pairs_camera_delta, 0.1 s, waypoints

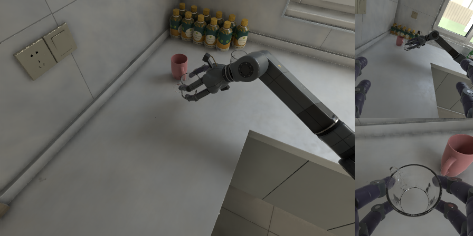R 52 -131 829, -65 10 75, 50 -70 52, 62, tips 22 -40 176, 22 41 176, -22 41 176, -22 -40 176. L -227 249 271, 43 -58 69, 88 11 -46, 151, tips 22 88 176, 22 -88 176, -22 -88 176, -22 88 176. Camera 686, 0 -60 -80

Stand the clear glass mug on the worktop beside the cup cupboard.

R: position x=-7 y=+4 z=-5 rotation rx=+0.0 ry=+0.0 rz=+0.0 grip=-14 thumb thumb_x=+0 thumb_y=+10 thumb_z=-2 index index_x=+0 index_y=-15 index_z=-2 middle middle_x=+0 middle_y=-13 middle_z=-2 ring ring_x=+0 ring_y=+13 ring_z=-2 | L: position x=+0 y=+0 z=+0
